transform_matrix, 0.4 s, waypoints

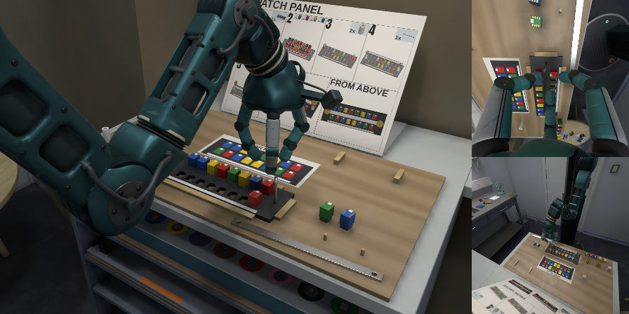R 418 -282 114, 0 0 -100, -54 84 0, 34, tips 0 -25 152, 22 13 153, -22 13 152. Base. Camera -178 -289 464, 86 9 -51, 10 -99 0
matrix: -0.841 -0.541 0.002 0.418 -0.541 0.841 -0.004 -0.282 0.000 -0.005 -1.000 0.114; gripper: 0.034; thumb: 0.000 -0.025 0.152; index: 0.022 0.013 0.153; middle: -0.022 0.013 0.152
base: 0.000 0.000 0.000

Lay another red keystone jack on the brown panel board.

matrix: -0.791 -0.612 0.001 0.422 -0.612 0.791 -0.001 -0.257 0.000 -0.002 -1.000 0.052; gripper: 0.033; index: 0.022 0.012 0.153
base: 0.000 0.000 0.001
